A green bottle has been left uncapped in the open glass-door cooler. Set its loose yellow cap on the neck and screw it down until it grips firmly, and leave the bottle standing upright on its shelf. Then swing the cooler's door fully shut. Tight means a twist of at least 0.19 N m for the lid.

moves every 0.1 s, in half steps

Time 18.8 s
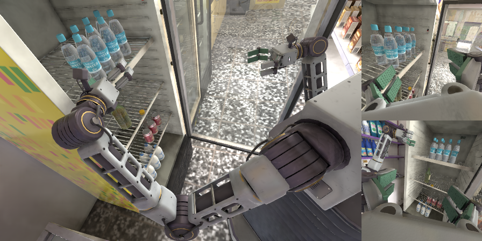C549 R558606410402508485486514598112e643684371 L435570365498512599593463506112e479651282

R504498498 L504496498
Re506500508
Re519502518
Re526502525
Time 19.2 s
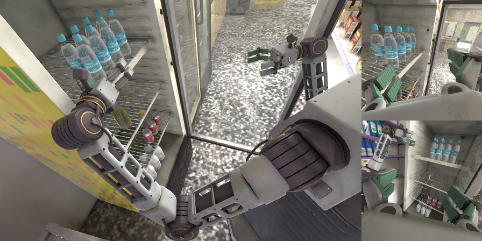C549 R558606409402509485486514598112e645685373 L435570365498512599593463506112e479651282

Re528500526
Re528498526
R496504499504500498500 L503500503502496504500
R484516500516500493500e501496514 L499510510507490514500
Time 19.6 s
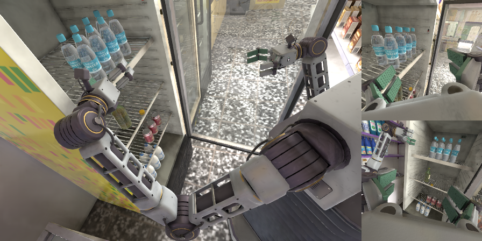C549 R557607410402511485486511598112e651685378 L435571366495511599593465508112e480651282

R474526500527500489500e499494520 L498520514511484522500
R469532500533502486500 L499524520509480526500
R466536500533502483500 L501524521511478527500
R466536500533502483500 L501524521513478529500
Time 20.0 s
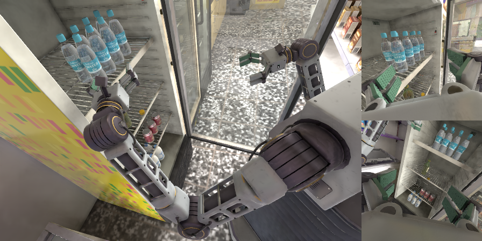C549 R549614410404525490487489599112e652683383 L434577370480500598596483520112e488661284

R466536500534502484500 L499524520513480529500
R466536500534502484500 L499524520514480527500
R466536500534502484500 L498526522514478527500
R466534500534502484500 L499524520511478527500
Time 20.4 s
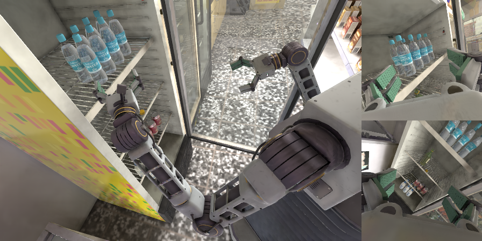C549 R540623410407538500485465593112e653681391 L433583375466485593594501535112e500672288

R465536502534502484500 L499524520511480527500
R465536502534502484500 L499524520514480527500
R463540501534500484500 L499526520514478527500
R459546500534500484500 L501524521513478529500
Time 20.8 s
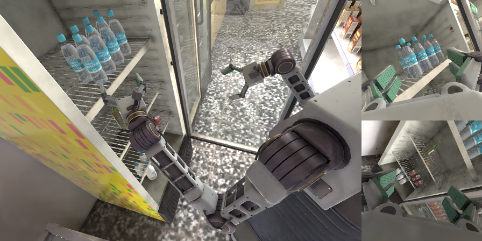C549 R531632411413547512480444581112e651678397 L432589380456469584585516550112e513679291

R453558497531500484500 L501524521513480529500
R447570495528500485500e490494512 L501524521513480529500
R451572493522498489500e492496506 L500522518511482525500
R464562493512498495500e497502497 L501518514509484518500
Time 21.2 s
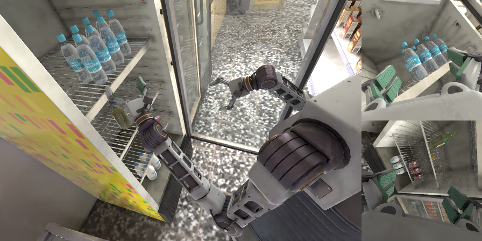C549 R521646410417552520474432569112e649676400 L431594384453454575573527562112e520682289

R474550494504498498500 L502512510508488515500
R477544494503496500500 L505508509508490515500
R475548492500496500500 L499514510507488514500
R475554490493496502500 L498522512505484512500
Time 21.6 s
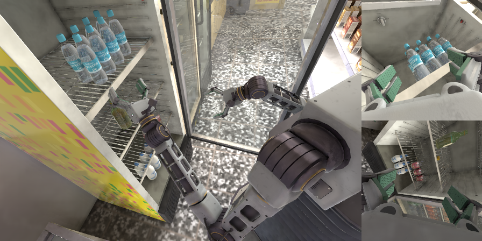C549 R514659409417553519472431567112e649677397 L431599387451444567562531572112e514677277

R475556492491496505500e506506487 L498526514506484515500
R475564492488494505500e507506488 L503532518507482514500
R471578488480492509500e507508482 L502554523508474509500
R469588484471492513500e508510481 L504570524506470499500
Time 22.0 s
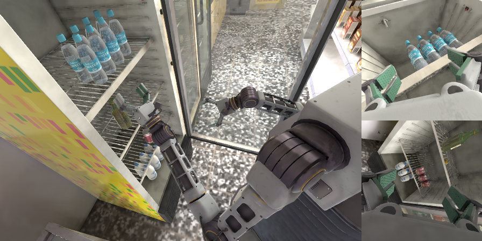C549 R507675406414551509471439574112e650679393 L430610391445437555546531583112e510675276

R474584484467492514500 L506574521500474484500e562542557
R480574483466492516500 L505568512498482475500e564534545
R484564484467492514500 L506552502496488471500e560526537
R486558486469492513500e502490523 L506542499496494468500e565524538
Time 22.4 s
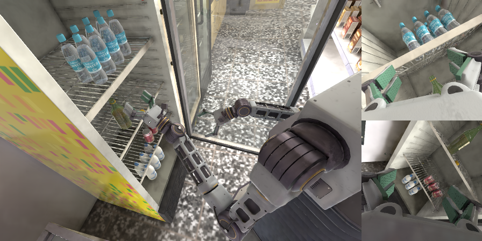C549 R501692403410542492472456585112e652680391 L430624393427451547540525588112e524683286

R489550488471492513500e498488530 L506534499496496471500e560520540
R491544492475494511500e495488525 L506528499496498476500e541512526
R489540491477494509500 L506524499496498476500e510502503
R489540491478494511500 L504522495496498476500e481494482
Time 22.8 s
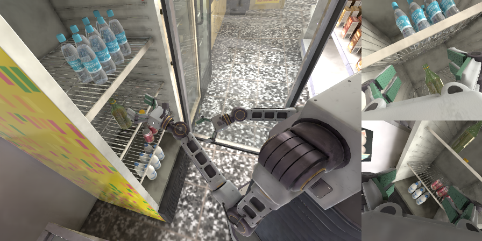C549 R498703401407532481471471591112e651678396 L431631393418467547543518588112e533685290

R491536492480496509500 L504522495497498479500e460488470
R492536491481496507500 L503522497497498479500e462488474
R491538492478496511500 L504524498496498476500
R489546491474494512500 L507526498496498473500
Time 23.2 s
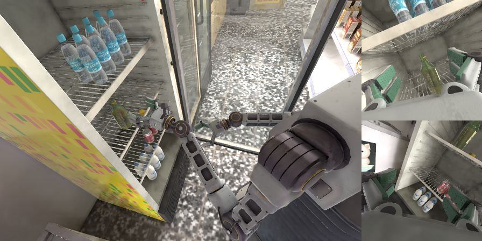C549 R496713400406522473469484594112e647679392 L431637393413483546545513589112e527683284

R488548490473494511500 L507530498496498471500
R488546490473494511500 L505532497496498468500
R488542490477496509500e438488477 L503532500496498468500
R492524494486498507500e460488495 L488536508494498466500
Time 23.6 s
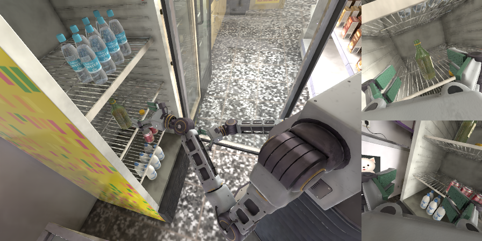C549 R493722398406510467466499594112e634679382 L431644393411503545546505589112e524682284

R500506500 L467540517494498466500
L442532529496498476500e453490550
L423522540497500487500e450484557
L419514542
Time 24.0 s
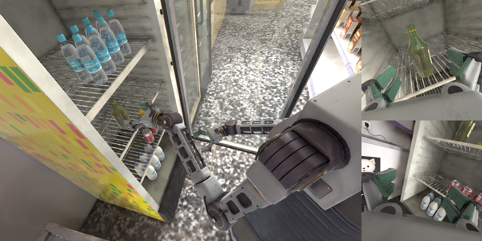C549 R493723398406508466466500594112e633679382 L419652399413520544545500589112e515680293

L425508537
L458502519
L489496507
hold
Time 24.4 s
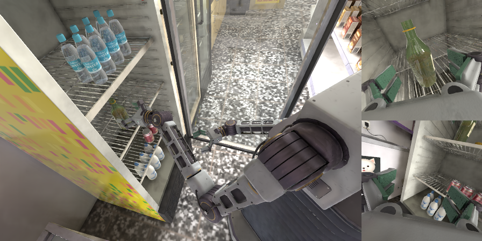C549 R493723398406509466466500594112e633679382 L408654404413521544545500589112e509677299

hold
hold
L501496498
R501494498
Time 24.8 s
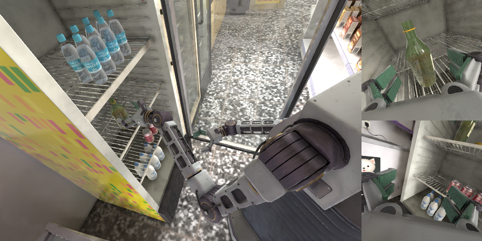C549 R493723398406509466466500594112e633679382 L408654404413521544545500589112e508677299

R504492498
hold
hold
hold
hold
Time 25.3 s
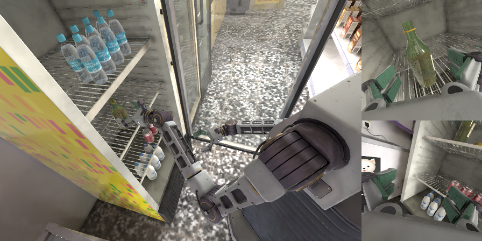C549 R493723398406509466466500594112e634679383 L408654404413521544545500589112e508677299

L480504509
L455508520
L445510522e474484538
L451508519
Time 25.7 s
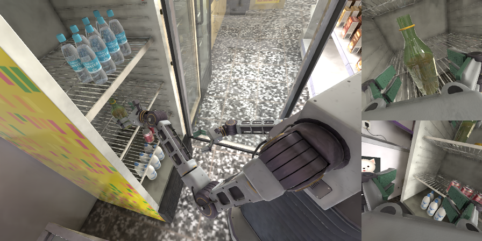C549 R493723398406509466466500594112e633679382 L400656408413521544545500589112e505675303

L462506515
L474500509
L487498503
hold
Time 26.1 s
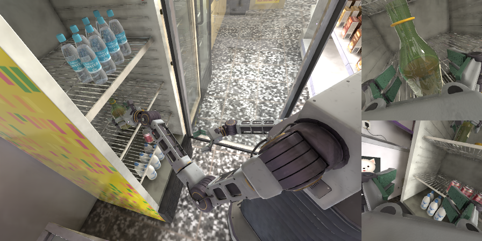C549 R493723398406509466466500594112e634679382 L393658410413521544545500589112e501673307

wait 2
L503496500
hold
L504494498
L506492499
hold
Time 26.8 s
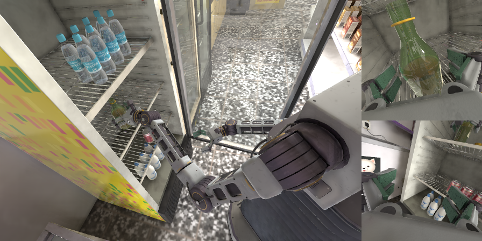C549 R493723398406509466466500594112e634679383 L393657410413521544545500589112e501673307

hold
hold
L504494498500500500460
L504494498500500500460
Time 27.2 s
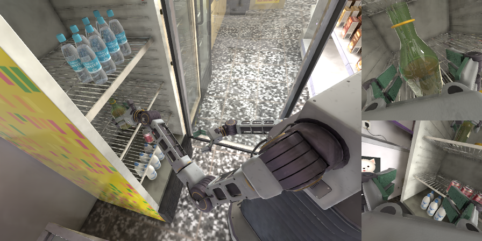C549 R493723398406509466466500594112e634679383 L393657410413521544545500589103e501673307

L504496498500500500460
L503496500500500500464
hold
hold
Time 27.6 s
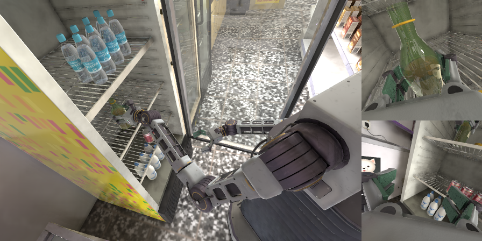C549 R493723398406509466466500594112e634679383 L393657410413521544545500589068e501673307

hold
hold
L509476495
L519460490500502500500
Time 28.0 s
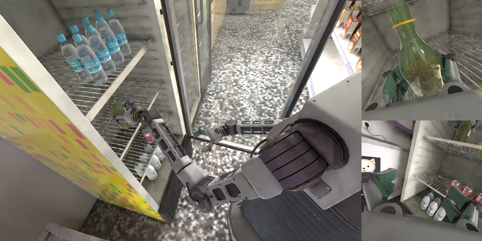C549 R493723398406509466466500594112e634679383 L394656410413521544545500589068e501673306

L546458476502506501500e504506467
L574472461502512501500e521516440
L591484453500514503500e530518423
L597488453500514503500e532512418
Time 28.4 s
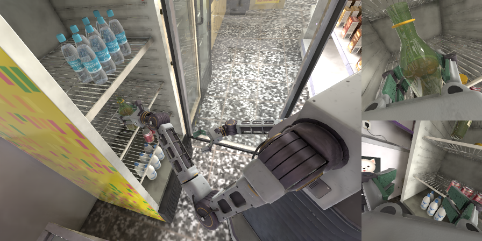C549 R493723398406509466466500594112e634679382 L408651403417521551552500585068e505675293

L598500454500516500500e536508416
L597510458500520500500e540504414
L595524467502522501500
L593538473502524501500
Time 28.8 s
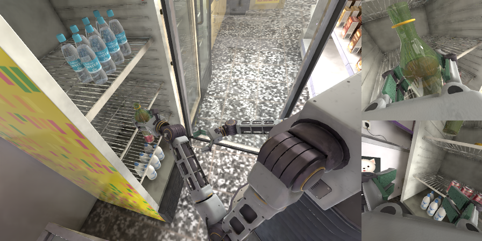C549 R493723398406509466466500594112e634679383 L431656394426521564566499575068e515676274

L588554482499526502500
L581566490499528502500
L575574497500528500500
L572578500500528500500e518480453
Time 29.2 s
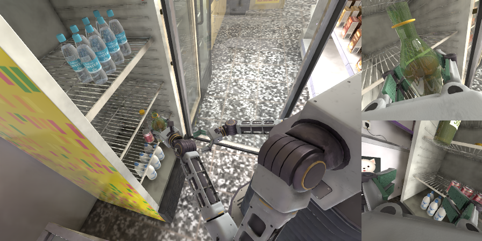C549 R493723398406509466466500594112e633679383 L448671392441521578580500561068e522672257

L571580502500528500500
L571580502500528500500
L570580501500528500500
L572580500500530500500
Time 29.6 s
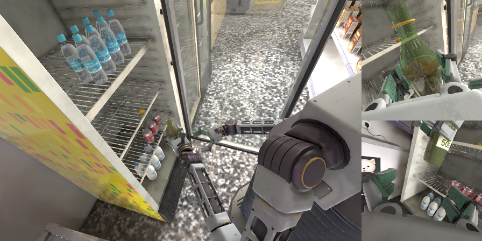C549 R493723398406509466466500594112e633679383 L463690393458521589591500543068e524668249

L577574504500528500500
L583564509499526502500
L589550515499524502500
L588536519500520500500
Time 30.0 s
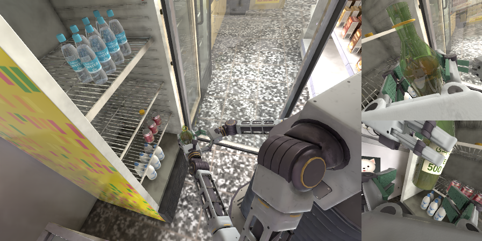C549 R493723398406509466466500594112e633679383 L481704396476521595597500525068e522666248

L577518520500514500500
L563508518500510500500
L550500515500508500500
L541498510500506500500
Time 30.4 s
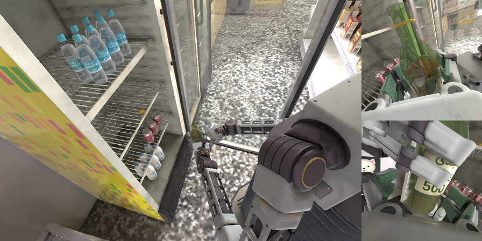C549 R493723398406509466466500594112e633679383 L493706400482520596598500518068e524668249

L523496506500504500500
hold
L503494500
hold
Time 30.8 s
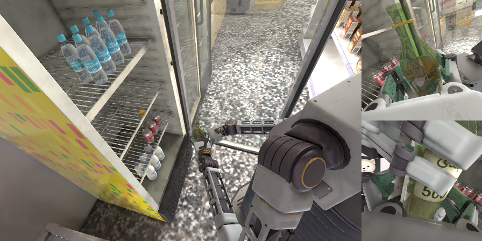C549 R493723398406509466466500594112e633679383 L495706401483521596599500517068e524668250

R503496500500500500460
R503496500500500500460
R503496500500500500460
R503496497500500500460
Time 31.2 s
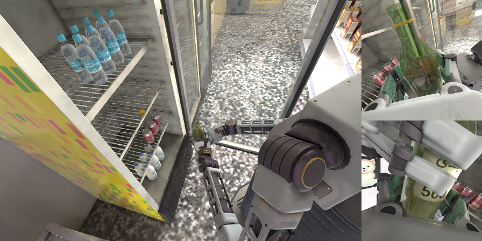C549 R493723398406509466466500594077e633679383 L495706401483521596599500517068e524668250

R503496497500500500471
hold
R502496494
hold
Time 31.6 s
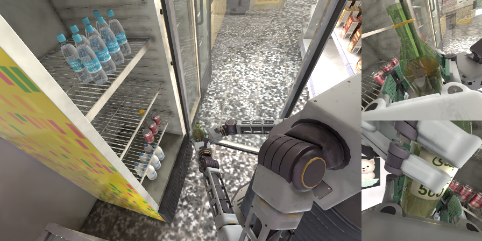C549 R493723398406509467467500594070e633679383 L495707400483522596598500517068e524668249

hold
L502494504502500501535
hold
L502496501
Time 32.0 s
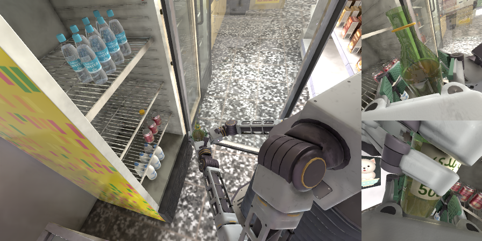C549 R493723398406509466466500594070e633679383 L495706401483521596598500517091e524668250

hold
hold
hold
hold
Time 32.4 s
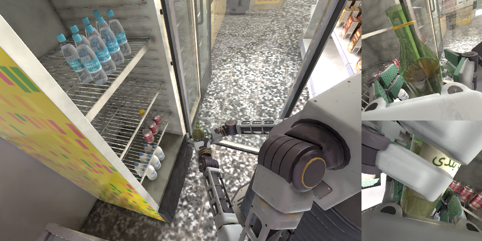C549 R493723398406509466466500594070e633679383 L495706401483521596598500517104e524668250

hold
L505480491496498499500
L505450478488494498500
L503424471481490495500
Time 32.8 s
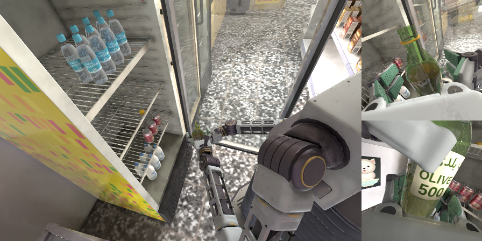C549 R493723398406509466466500594070e633679383 L495700398480527594598500520104e522665247

L500408474477486494500
L495402488477484494500e436464499
L486406504477484494500e433480525
L480414515478484492500e432492547
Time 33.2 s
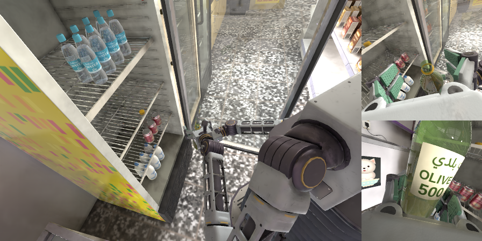C549 R493723398406509466466500594070e633679383 L493680396472544585595499532104e510657245

L475426524480484493500e438504563
L474440525482484493500e448514571
L470446527485484493500e463526579
L461456528487482494500e469526581
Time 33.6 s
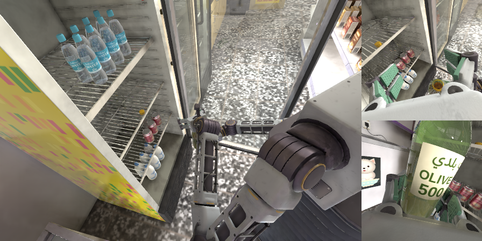C549 R493723398406509466466500594070e633679383 L486668402465556575590499544104e499660260

L454462530487482494500e467518584
L443468531486480491500e467510587
L428480534488478490500e472508586
L417490537489474488500e477506587
